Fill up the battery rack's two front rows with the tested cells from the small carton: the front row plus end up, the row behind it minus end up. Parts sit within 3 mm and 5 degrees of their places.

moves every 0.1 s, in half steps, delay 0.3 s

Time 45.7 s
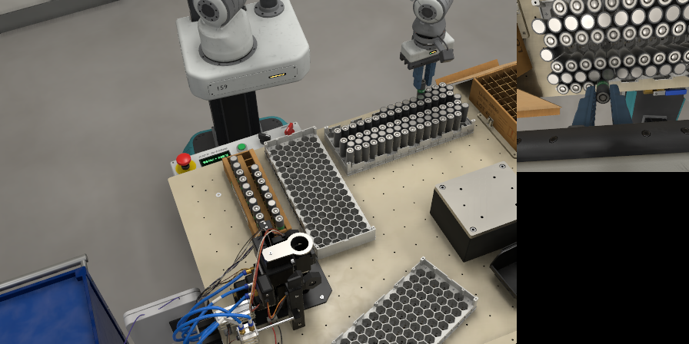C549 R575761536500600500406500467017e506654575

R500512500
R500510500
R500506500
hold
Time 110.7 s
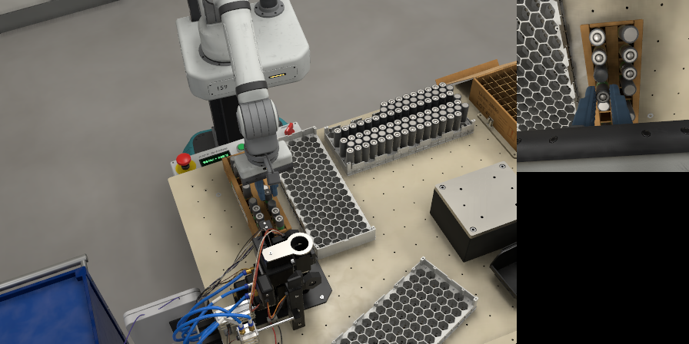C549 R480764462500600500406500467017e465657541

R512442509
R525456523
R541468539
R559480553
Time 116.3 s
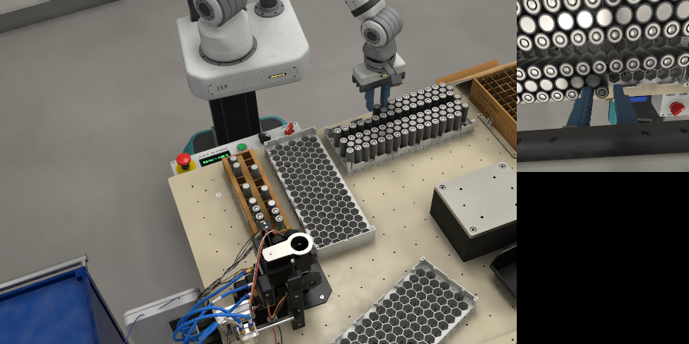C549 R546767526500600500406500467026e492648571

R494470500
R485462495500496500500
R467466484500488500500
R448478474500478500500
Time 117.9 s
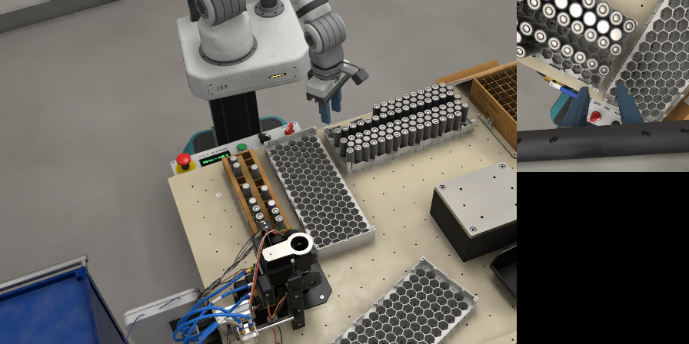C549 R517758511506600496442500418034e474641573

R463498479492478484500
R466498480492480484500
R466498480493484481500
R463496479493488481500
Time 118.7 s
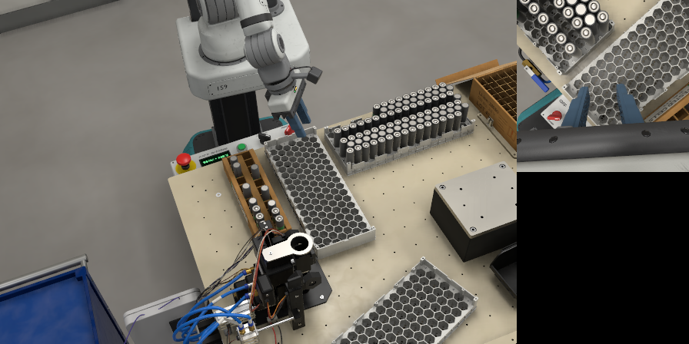C549 R502757501533594490470500405034e463639573

R441496466492500471500
R437494461492500471500
R435496461491500474500
R439498464492500477500
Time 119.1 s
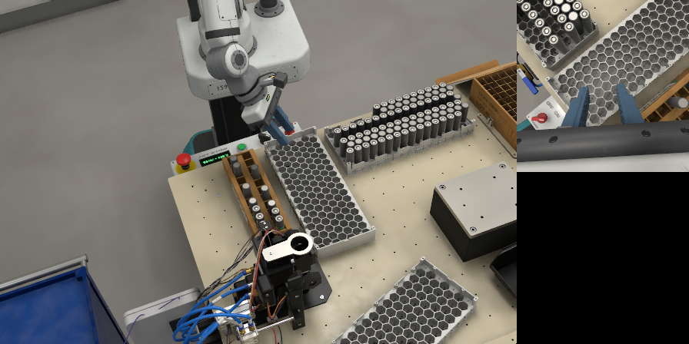C549 R490757494553584485471501404034e455641567

R445504471494500483500
R453512476496500489500
R472520487
R489526493
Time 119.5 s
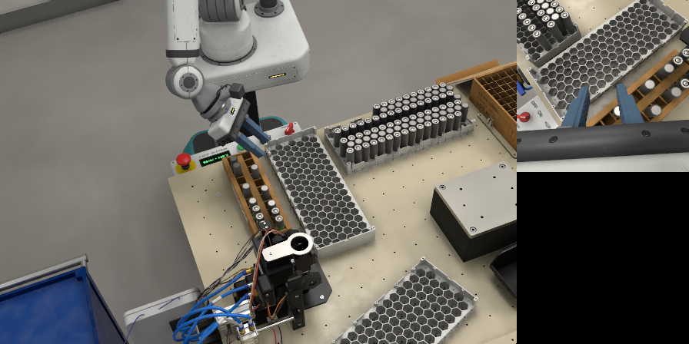C549 R477756486566572481472500404034e447645559

R499524498
R500516500
R500508500
hold
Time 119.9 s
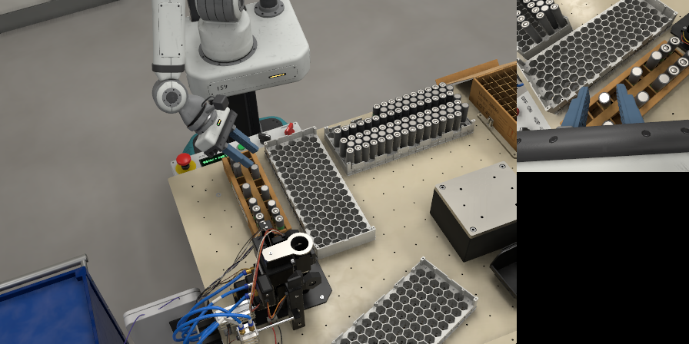C549 R473760484568571480472500404034e444647555

hold
hold
R498502501
R498506501
R500512500
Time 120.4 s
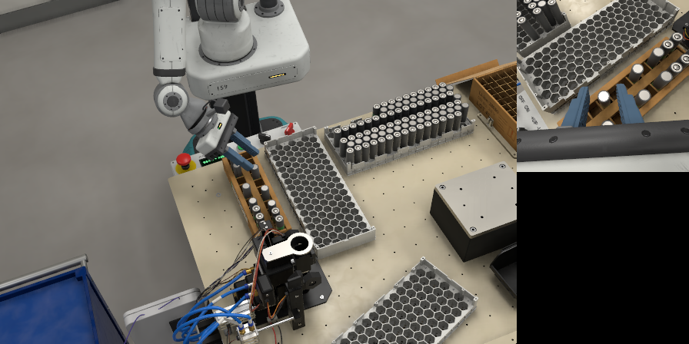C549 R473762484568571480472500404034e444648553

R500518500
R500520500
R498520501
R498520501
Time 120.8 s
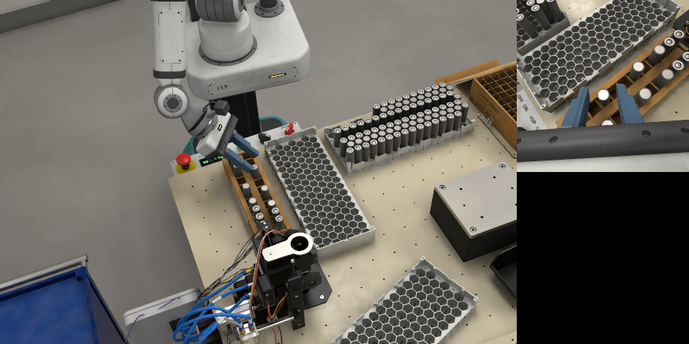C549 R473765484568571480472500404034e443649551

R498518501
R500514500
R500508500
hold
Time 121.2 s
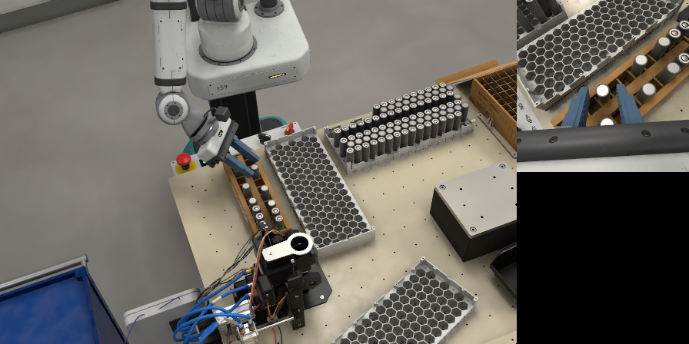C549 R472769484568571480472500404034e443651548

hold
R500500500500500500466
hold
hold
hold
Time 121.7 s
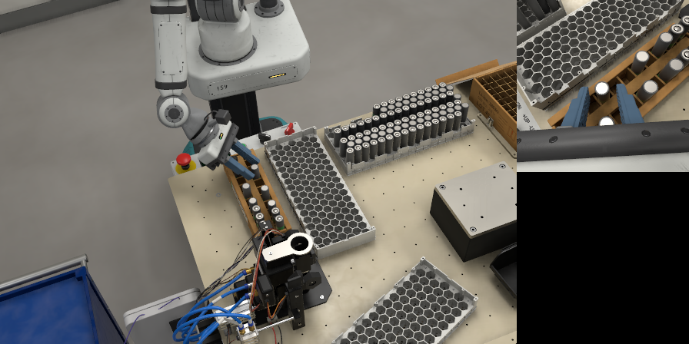C549 R472770484568571480472500404034e442652547

hold
hold
hold
hold
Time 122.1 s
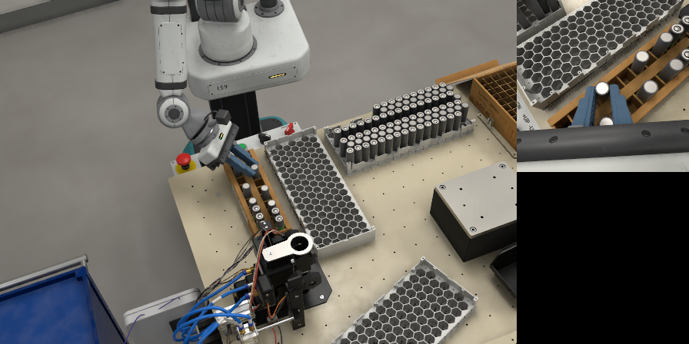C549 R472770484568571480472500404017e442652547

R498492501
R498484501
R500470500
R500454500
R501436502501500502500
R498426501502500506500
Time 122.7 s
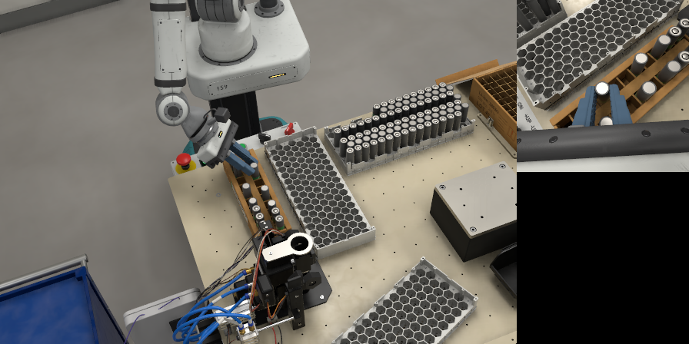C549 R472767484568571480472500404017e443650550

R484432497505500515500
R469446496509500525500
R461466497509502531500
R457484498509504533500
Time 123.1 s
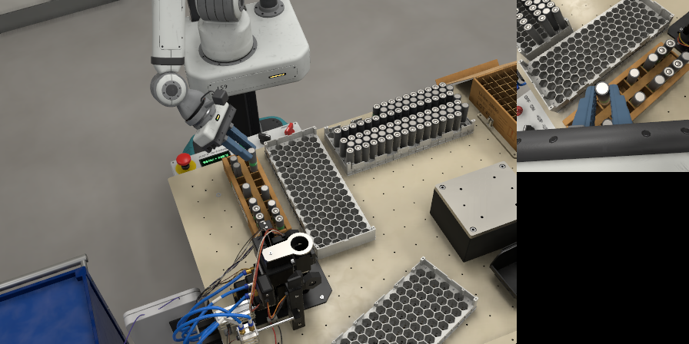C549 R472754484565573481471500404017e445646558

R456496496511508532500
R458500494511512530500
R462502494511514530500
R465500496511514530500
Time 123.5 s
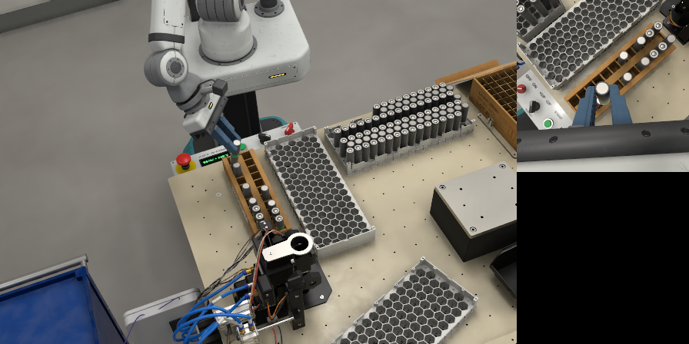C549 R462748483544589486468501405017e447641566

R467502497512516528500
R467502497514516527500
R470502498514516527500
R471502497514518527500
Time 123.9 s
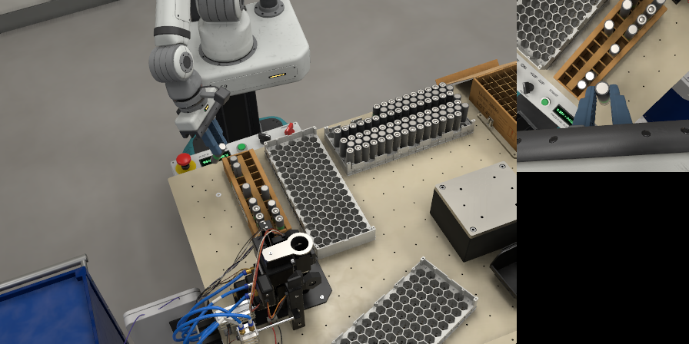C549 R455748482525596489459500409017e449641566

R472502499516518526500
R472502499516518526500
R472506499517518524500
R472506499517518524500
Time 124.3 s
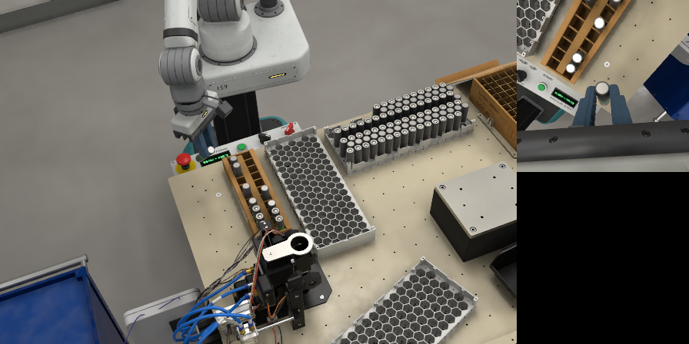C549 R448749482502600499447500415017e451643563

R474510499519518523500
R474510499519518523500
R476512498518518521500
R478516499520520521500
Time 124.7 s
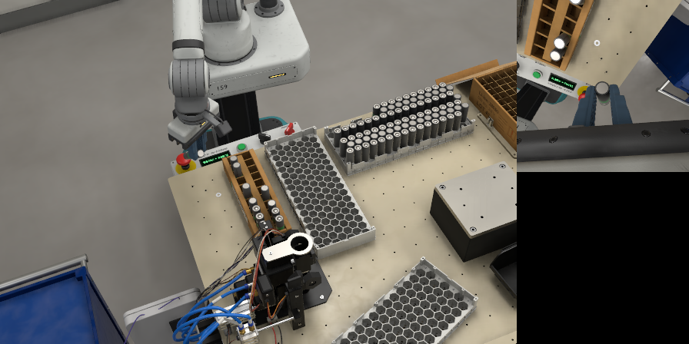C549 R442751481485598512436500423017e452647555

R481520500522520520500
R485522499522518520500
R487526500521518518500
R492532501523518517500
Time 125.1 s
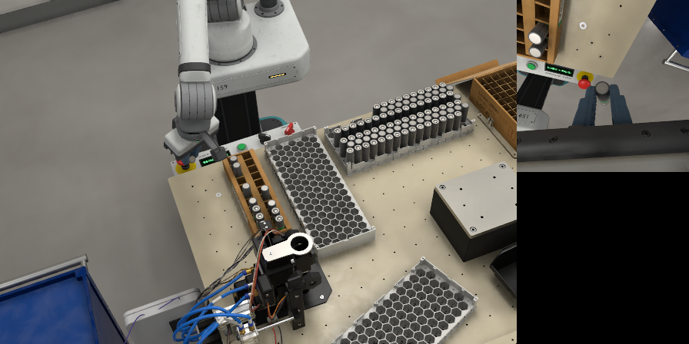C549 R437754481473592529425500434017e453653544

R496538501525518517500
R500540500522516515500
R502544499522512514500
R504548499519510512500
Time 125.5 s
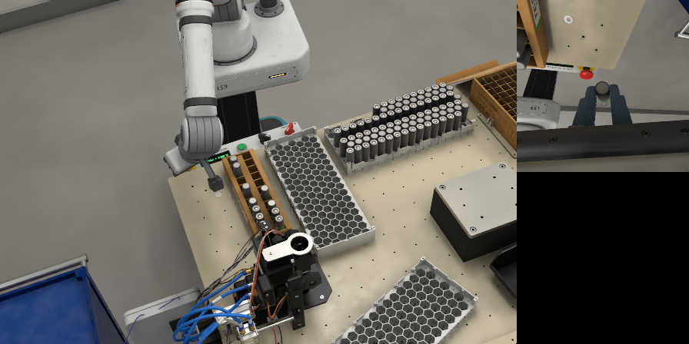C549 R435761481467581548417500444017e454664532

R504552501513506506500
R503550501505502502500
R499542503
R500534500
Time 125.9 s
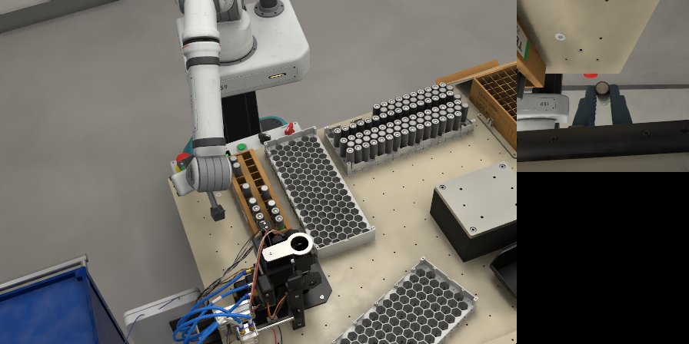C549 R436771481465571561413499451017e455677522

R501524502
R499514503
hold
hold
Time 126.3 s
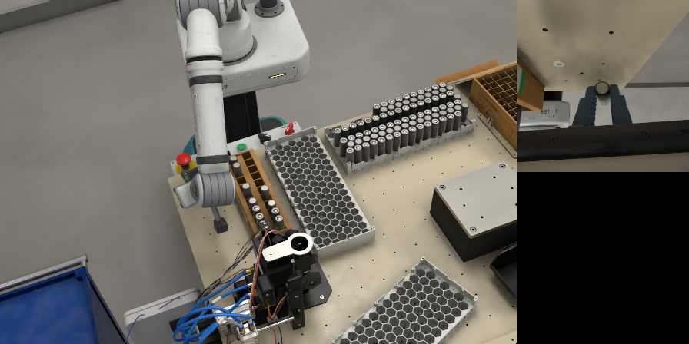C549 R436779481465570562413499451017e455681519

hold
R500500500
R500502500
R500504500
R501506502
R501506502
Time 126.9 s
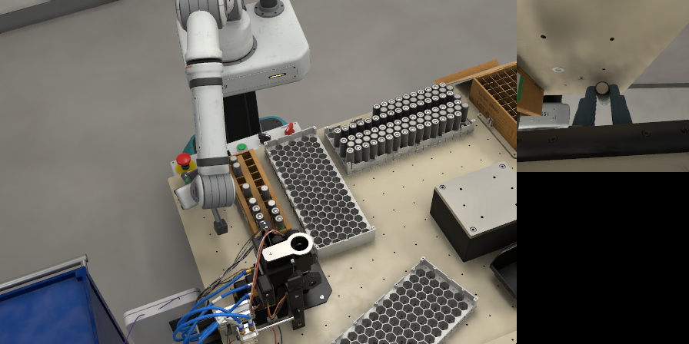C549 R435780481465571561413499451017e455681519

R500506500
R500506500
hold
hold
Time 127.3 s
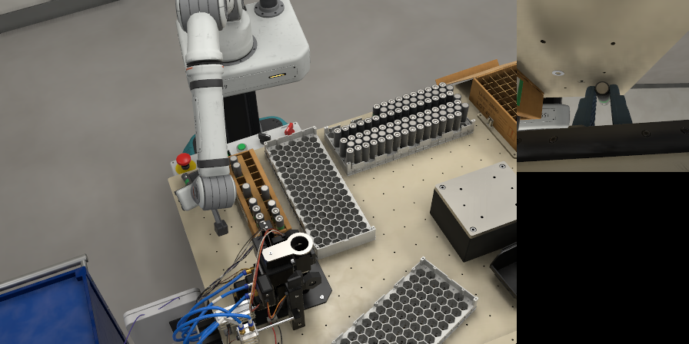C549 R435781481465570561413499451017e455682518

hold
hold
R500502500500500500514
R500502500500500500513
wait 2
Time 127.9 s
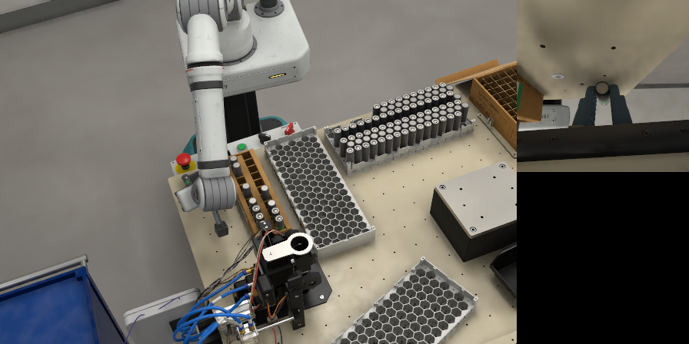C549 R435782481465570561413499451017e455682518

hold
hold
R498496501497500499508
R499494503
R499492504492500496500
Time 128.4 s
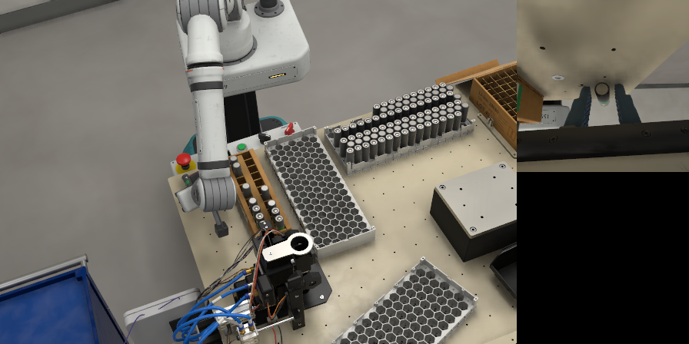C549 R435782481465570562413499451030e455682518

R499494503487500494500
R497494503481500490500
R496496506478500486500
R496498508474500486500
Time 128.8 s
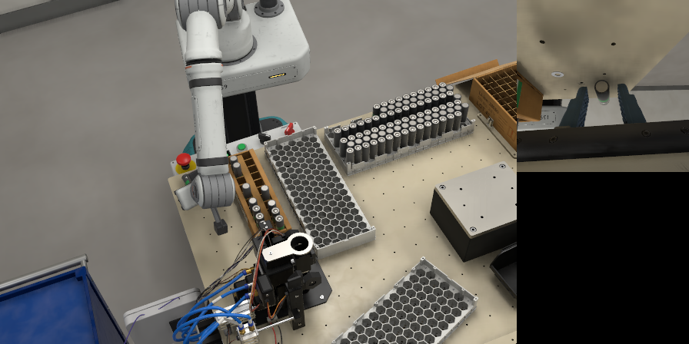C549 R435781481466573560413499451038e454680519

R496498508471500485500
R496498508471500483500
R494496508471500483500
R494496506471500483500
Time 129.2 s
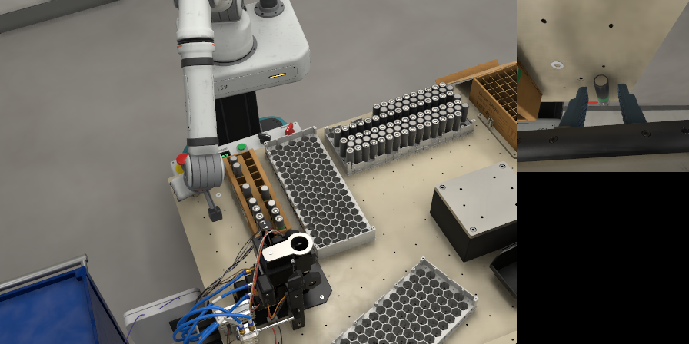C549 R434781483474585545413499451038e451668528

R496498506471500483500
R496498506471500483500
R498498507471500483500
R498498507471502483500
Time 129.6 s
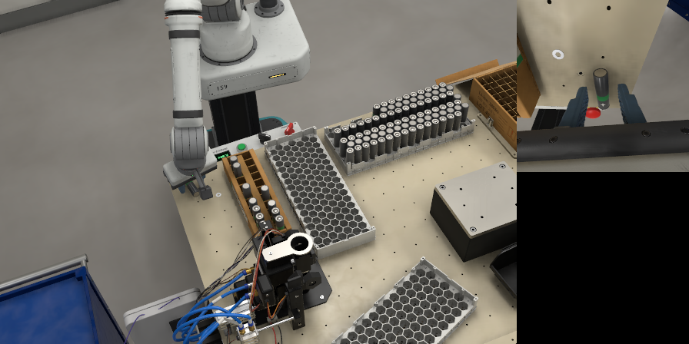C549 R434780484484595527413499451038e448661536

R498498505471502483500
R498498505471500483500
R498498507471500485500
R498498507474500486500
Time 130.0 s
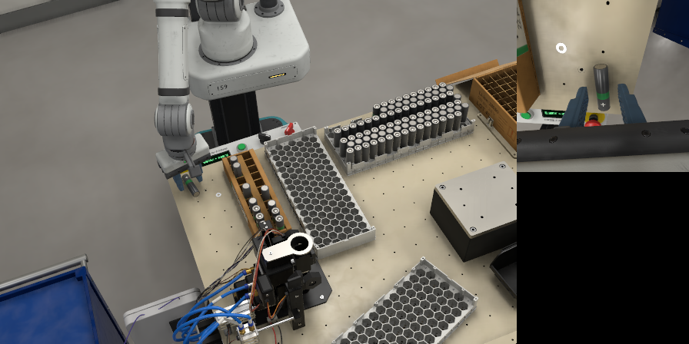C549 R433780486498600503413500452038e443652547

R498500505476500487500
R498498505479500488500
R498498505481500490500
R499498503484500491500
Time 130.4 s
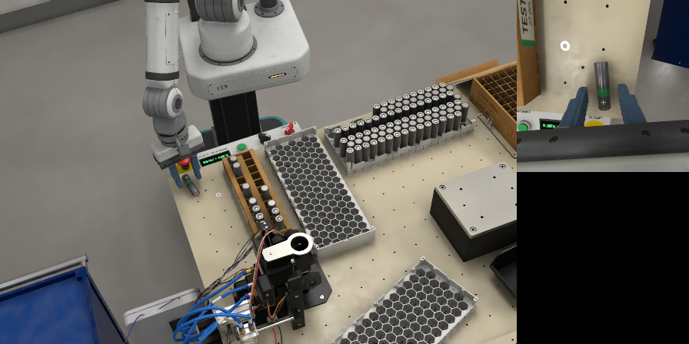C549 R432779487510598483413500451038e440649553

R499500503486500490500
R499500503487500492500
R497498503485500493500
R498498505484500491500
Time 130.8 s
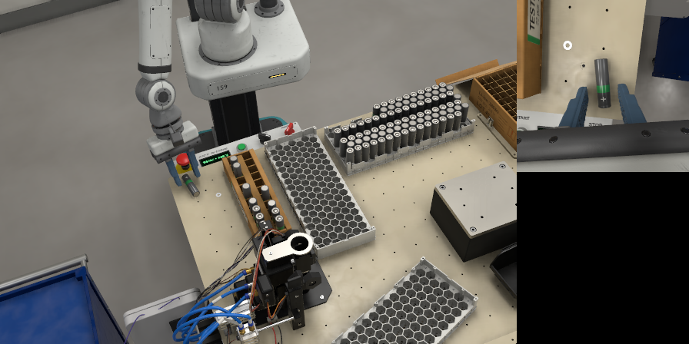C549 R432779488516595472412500452038e438648555

R497500503484500491500
R499500503482500491500
R499500503481500490500
R499500504481500490500
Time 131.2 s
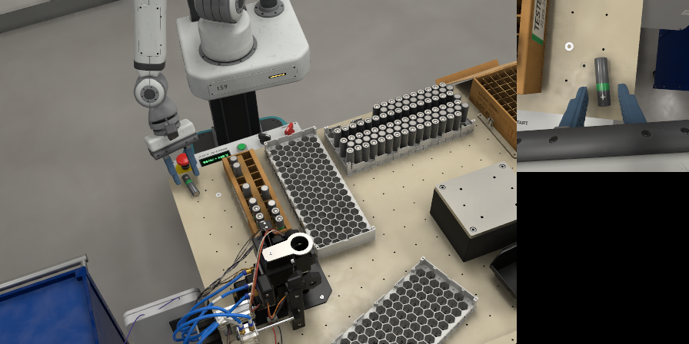C549 R431779489522590461412501452038e436647557

R499500503481500490500
R499502503482500491500
R497502503484500491500
R499504503487500492500
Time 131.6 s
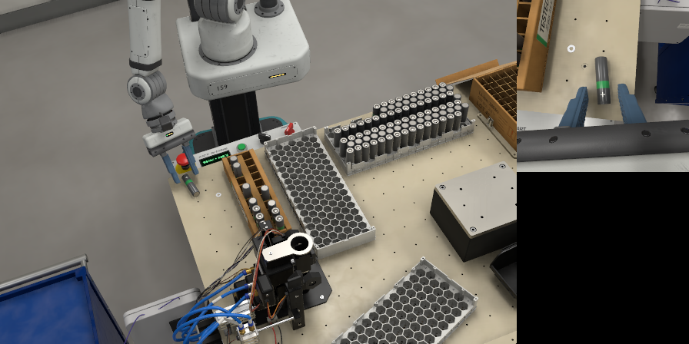C549 R431779489528582450412501452038e432648557

R498502501490500495500
R500502500492500496500
R500502500
hold
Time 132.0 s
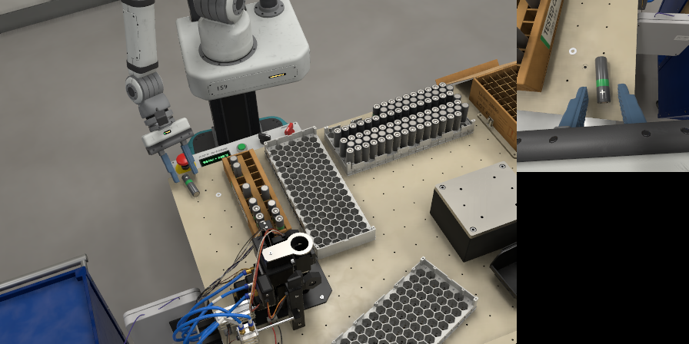C549 R431780490533573440412501452038e427651555

hold
hold
hold
R498502501
